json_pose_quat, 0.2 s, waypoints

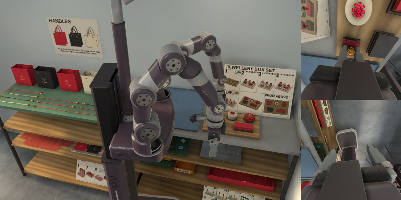R 330 -118 251, 0 0 -100, 0 -100 0, 94. L 382 396 67, 0 1 -100, -16 -99 -1, 25. Base. Camera 246 -1033 1122, -15 81 -57, 99 15 -6
{"right": {"position": [0.330, -0.118, 0.251], "rotation": [0.001, 1.000, 0.000, -0.001], "gripper": 0.094}, "left": {"position": [0.382, 0.396, 0.067], "rotation": [0.003, -0.997, 0.081, 0.000], "gripper": 0.025}, "base": [0.000, 0.000, 0.000]}

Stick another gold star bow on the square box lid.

{"right": {"rotation": [0.000, 1.000, 0.000, 0.000]}, "left": {"position": [0.382, 0.397, 0.066], "gripper": 0.022}}
